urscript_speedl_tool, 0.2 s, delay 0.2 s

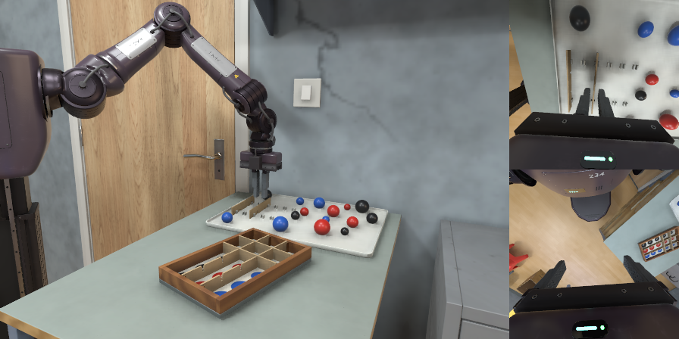R -493 -134 546, 0 100 0, 90 0 44, 110. L 19 277 975, 0 100 0, 90 0 -44, 14. Base. Camera 336, 0 21 98, 100 -1 0

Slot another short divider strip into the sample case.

speedl(in_tool([0.000, 0.000, 0.000, 0.00, 0.00, 0.00]), a=5) # right
rq_move(0) # right
speedl(in_tool([0.001, -0.001, 0.061, 0.00, 0.00, 0.00]), a=5) # left
rq_move(222) # left
set_base([0.000, 0.000, 0.00])
